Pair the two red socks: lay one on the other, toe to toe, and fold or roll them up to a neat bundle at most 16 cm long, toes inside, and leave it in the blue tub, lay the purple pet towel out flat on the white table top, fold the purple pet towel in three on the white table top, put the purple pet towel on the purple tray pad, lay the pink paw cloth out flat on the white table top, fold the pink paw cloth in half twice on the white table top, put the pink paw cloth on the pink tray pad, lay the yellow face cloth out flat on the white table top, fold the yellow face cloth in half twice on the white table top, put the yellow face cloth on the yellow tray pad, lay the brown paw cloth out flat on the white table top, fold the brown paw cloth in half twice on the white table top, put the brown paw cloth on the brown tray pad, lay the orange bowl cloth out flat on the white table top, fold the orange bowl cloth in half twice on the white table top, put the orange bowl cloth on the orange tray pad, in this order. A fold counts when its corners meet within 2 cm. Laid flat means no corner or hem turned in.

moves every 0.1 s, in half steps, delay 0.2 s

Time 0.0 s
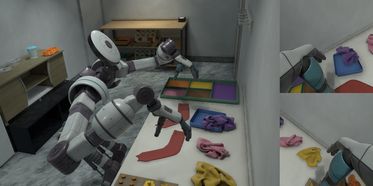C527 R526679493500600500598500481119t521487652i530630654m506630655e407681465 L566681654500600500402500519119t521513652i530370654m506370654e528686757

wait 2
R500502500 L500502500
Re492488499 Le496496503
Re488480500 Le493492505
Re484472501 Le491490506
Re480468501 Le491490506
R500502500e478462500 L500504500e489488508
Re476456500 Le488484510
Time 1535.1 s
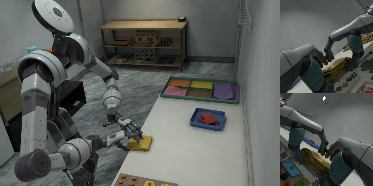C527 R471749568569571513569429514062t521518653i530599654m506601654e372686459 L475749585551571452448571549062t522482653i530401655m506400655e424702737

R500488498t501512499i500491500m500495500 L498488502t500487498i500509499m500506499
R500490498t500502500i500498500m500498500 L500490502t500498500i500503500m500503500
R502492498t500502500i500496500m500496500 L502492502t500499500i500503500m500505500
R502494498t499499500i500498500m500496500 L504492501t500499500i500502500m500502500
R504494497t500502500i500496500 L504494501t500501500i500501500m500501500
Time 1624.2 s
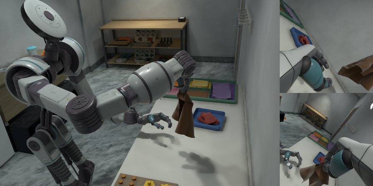C527 R545641535505598517526482595000t523555650i530572654m506566651e443617450 L525719572554506416416500446033t521469653i530416655m506415654e388732676

R500450500 L524470496489508494500
R500452500 L528470495489508494500e514506477
R500454500498500500500 L528470497487508496500e511508472
R500462500 L528472497487508496500
R500466500 L530472495487508494500
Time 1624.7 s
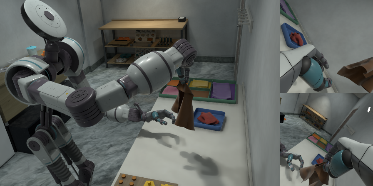C527 R545628535505598517526482595000t523555650i530572654m506566651e444611452 L531710570548495412412498452033t521469653i530416655m506415654e392733672

R500470500 L531472493486508492500
R500472500e501480506 L533476490487510494500
R500474500 L534476486487510494500
R500470500 L536474484487510494500
R500478502 L535480480485510494500
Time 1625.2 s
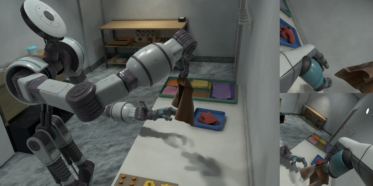C527 R545620535505599516526483595000t523555650i530572654m506566651e445606454 L539702568540481410408498460033t521469653i530416655m506415654e399733665

R502478500 L537478477485510493500
R502478500 L538478473485510493500
R500482498 L540480473487508494500
R500486500 L538480473487508494500
R500490500 L536482474489508496500e543496466
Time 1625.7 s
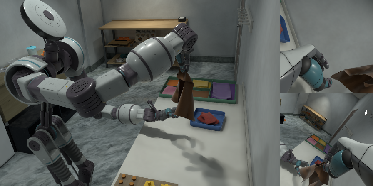C527 R546614535505599517526483595000t523555650i530572654m506566651e446604455 L548696562530467410405499469033t521469653i530416655m506415654e408733653

Re500494498 L531488478491506497500e539494479
R500498500 L524492484493504497500
L513492492
L502498498498500500500
hold
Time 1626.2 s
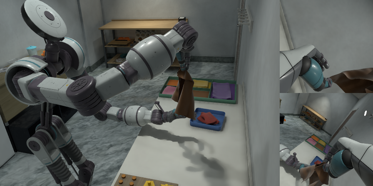C527 R546613535505599516526483595000t523555650i530572654m506566651e446603455 L555693557524460412403500474033t521469653i530416655m506415654e416732647

hold
hold
hold
hold
hold
hold
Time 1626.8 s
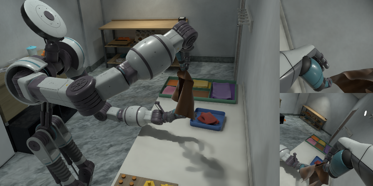C527 R546613535505599516526483595000t523555650i530572654m506566651e446603455 L555693557524459412403500474033t521469653i530416655m506415654e416732646

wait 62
L503498495
L505496491
L506494487
L505494483
L506492479
L506492477
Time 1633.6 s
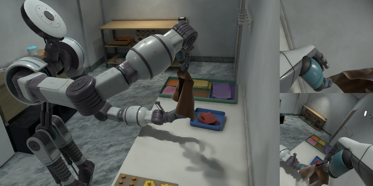C527 R546613535505599516526483595000t523555650i530572654m506566651e446603455 L556692555524459412403500474033t521469653i530416655m506415654e418732644

L508492476
L508492478
L508490478
L506490477
L506492479
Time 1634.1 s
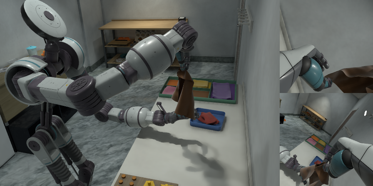C527 R546613535505599516526483595000t523555650i530572654m506566651e446603455 L558690549524459412403500474033t521469653i530416655m506415654e421731640

L507494481
L506494485
L504494489
hold
hold
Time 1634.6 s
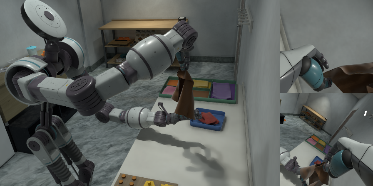C527 R546613535505599516526483595000t523555650i530572654m506566651e446603455 L559688544524459412403500474033t521469653i530416655m506415654e423730636

L500500500
hold
Lt500499500i500502500m500502500
Lt500498500m500501500
Lt501490498i500506498m500503499
Lt500498500i500501500m500501500
Lt501495499i500504499m500502499
Lt500504501i500497501m500500501
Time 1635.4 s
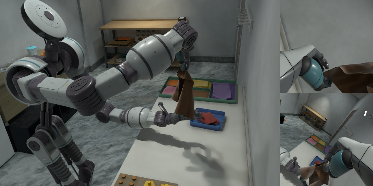C527 R546613535505599516526483595000t523555650i530572654m506566651e446603455 L559688544524459412403500474025t522464652i530420654m506417654e423730636

Lt500500501i500501501m500503501
Lt500493498i500504499m500503499
Lt500500501i500500501m500501500
Lt500498500i500502500m500502500
Lt501493499i500506499m500504500
Lt500499500i500503500m500502500
Lt500497499i500503499m500501499
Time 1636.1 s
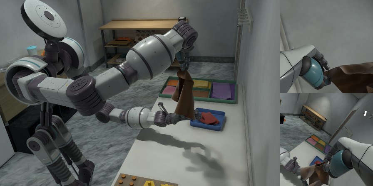C527 R546613535505599516526483595000t523555650i530572654m506566651e446603455 L559688544524459412403500474021t522462653i530421655m506421654e423730636

Lt500491498i500506499m500503499
Lt499500501i500501501m500502501
Lt500502501i500499501m500499501
Lt500495499i500504499m500503500
Lt500502501i500501500m500501500
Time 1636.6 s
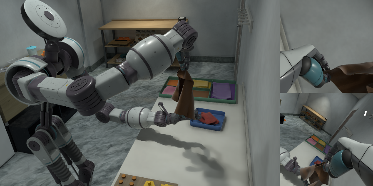C527 R546613535505599516526483595000t523555650i530572654m506566651e446603455 L559688544524459412403500474009t522455652i530427654m506425654e423730636

Lt500495499i500505499m500503499
Lt499504501i500498501m500500501
Lt500501500i500499500m500501500
Lt501492498i500505498m500503499
Lt500501501i500500501m500502500
Lt500499500i500501500m500501500
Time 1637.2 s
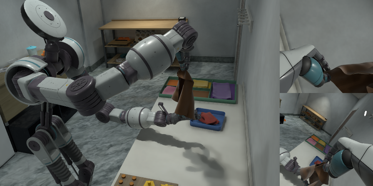C527 R546613535505599516526483595000t523555650i530572654m506566651e446603455 L559688544524459412403500474008t521456652i530429654m506426654e423730636

Lt501492498i500505499m500504499
Lt500502501i500499500m500501500
Lt500503501i500499501
Li500498501m500503501
hold
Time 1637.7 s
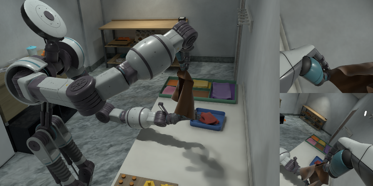C527 R546613535505599516526483595000t523555650i530572654m506566651e446603455 L559688544524459412403500474001t522452652i530431654m506430654e423730636

Lt500501500m500505500
Lm500505500
Lm500505500
Lm500505500
Lt501489497i500508497m500502498
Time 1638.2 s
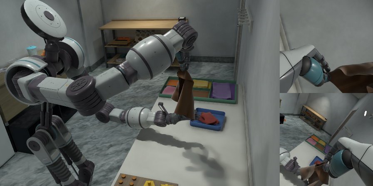C527 R546613535505599516526483595000t523555650i530572654m506566651e446603455 L559688544524459412403500474002t522455653i530430655m506436655e423730636

Lt502477492i499516494m501505496
Lt503470488i499520492m501507495
Lt503472488
hold
Li499519492
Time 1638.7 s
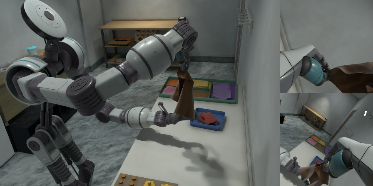C527 R546613535505599516526483595000t523555650i530572654m506566651e446603455 L559688544524459412403500474000t522451652i529433654m506438654e423730636

Lt503472488m500509496
hold
hold
Li503520491m501509495
hold
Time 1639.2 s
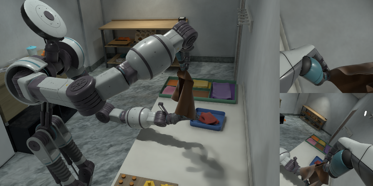C527 R546613535505599516526483595000t523555650i530572654m506566651e446603455 L559688544524459412403500474000t521451652i526433654m505438654e423730636

Lm502509495
Lt502472488i495519492
Li493518492
hold
Lm500507497
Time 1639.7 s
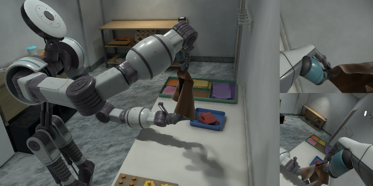C527 R546613535505599516526483595000t523555650i530572654m506566651e446603455 L559688544524459412403500474000t524449652i535435654m507441652e423730636

Li496520491
hold
hold
Lt502472487
hold
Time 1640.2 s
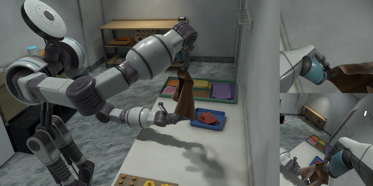C527 R546613535505599516526483595000t523555650i530572654m506566651e446603455 L559688544524459412403500474000t523449652i534434654m506442652e423730636

hold
hold
hold
hold
hold
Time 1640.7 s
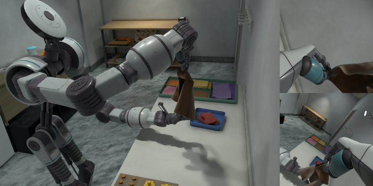C527 R546613535505599516526483595000t523555650i530572654m506566651e446603455 L559688544524459412403500474000t523449652i534434654m506442652e423730636

hold
hold
hold
hold
hold
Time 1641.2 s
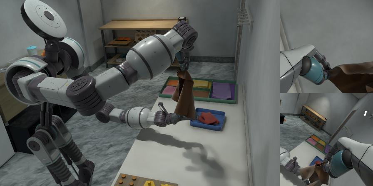C527 R546613535505599516526483595000t523555650i530572654m506566651e446603455 L559688544524459412403500474000t523449652i534434654m506442652e423730636

hold
hold
hold
hold
hold
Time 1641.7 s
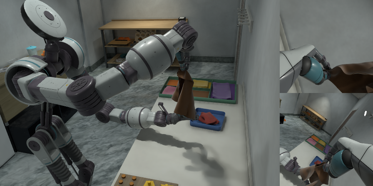C527 R546613535505599516526483595000t523555650i530572654m506566651e446603455 L559688544524459412403500474000t523449652i534434654m506442652e423730636

hold
hold
hold
hold
hold
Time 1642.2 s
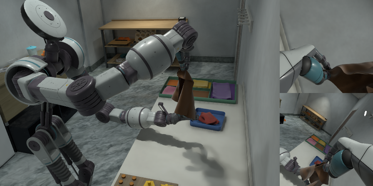C527 R546613535505599516526483595000t523555650i530572654m506566651e446603455 L559688544524459412403500474000t523449652i534434654m506442652e423730636

hold
hold
hold
hold
hold
hold
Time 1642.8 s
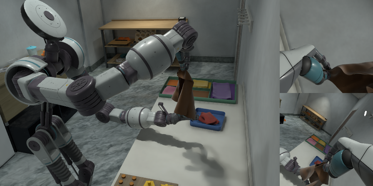C527 R546613535505599516526483595000t523555650i530572654m506566651e446603455 L559688544524459412403500474000t523449652i534434654m506442652e423730636

hold
Le506496513
hold
Le511496518
hold
